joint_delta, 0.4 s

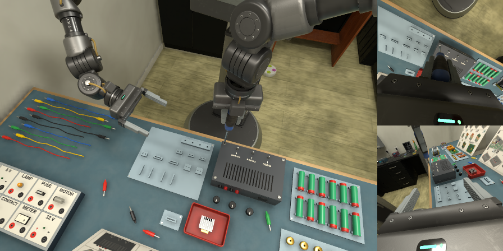R joints 80 39 -121 91 10 40 -114, 512 -85 167, -11 96 -25, 99 12 0, 110. L joints 119 14 -124 121 -54 11 -142, 436 129 215, 1 1 -100, -42 91 0, 29. Torso joints 780. Base. Camera 777 200 719, -45 -28 -85, -50 86 -2

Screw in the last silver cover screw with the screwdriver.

L508503504498502515441471 B500500500
